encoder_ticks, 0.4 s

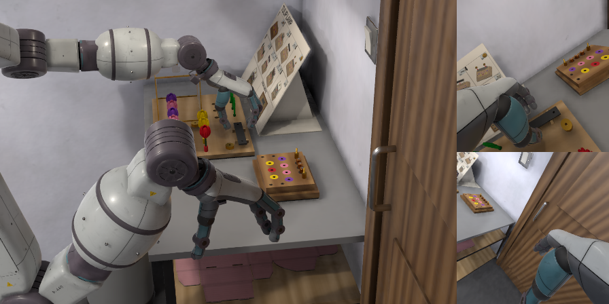R joints 20 0 31 137 15 -112 -22, 469 -376 257, 0 0 -100, 100 0 0, 119, tips 21 -13 152, 30 130 154, 6 130 155. L joints 52 41 -43 67 60 -46 -8, 833 373 67, 4 -1 -100, -94 33 -5, 45, tips 21 -25 154, 34 -91 155, 9 -91 154. Torso joints 554. Base. Camera 8 -1395 1068, 36 80 -49, 90 -42 -3
2270,2046,2400,3607,2217,773,1794,119,21,-13,152,30,130,154,6,130,155,2638,2511,1556,2812,2726,1526,1953,45,21,-25,154,34,-91,155,9,-91,154,554,0,0,2048

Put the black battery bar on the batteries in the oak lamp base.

2270,2046,2400,3607,2217,773,1794,119,21,-13,152,30,130,154,6,130,155,2633,2505,1556,2800,2723,1537,1947,45,21,-25,154,34,-91,154,9,-91,154,554,0,0,2048
